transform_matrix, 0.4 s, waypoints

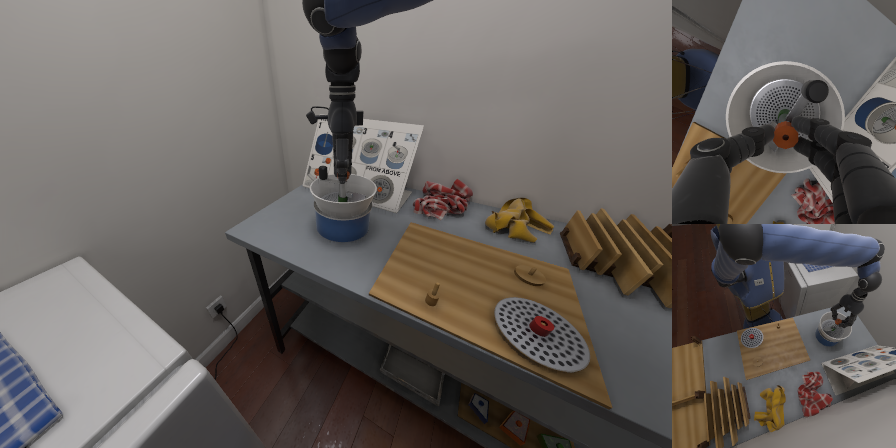R 712 157 187, 1 -2 -100, 98 22 0, 21, tips 0 -23 176, 15 19 177, -15 23 178. Base. Head 15 35. Camera 140 21 428, 79 21 -58, 26 -97 0
matrix: -0.221 0.975 0.006 0.712 0.975 0.221 -0.015 0.157 -0.016 0.002 -1.000 0.187; gripper: 0.021; thumb: 0.000 -0.023 0.176; index: 0.015 0.019 0.177; middle: -0.015 0.023 0.178
base: 0.000 0.000 0.000
head: 0.263 0.612

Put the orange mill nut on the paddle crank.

matrix: -0.245 0.969 0.006 0.712 0.969 0.246 -0.018 0.156 -0.019 0.002 -1.000 0.188; gripper: 0.025; thumb: 0.000 -0.025 0.176; index: 0.015 0.021 0.178; middle: -0.015 0.026 0.178
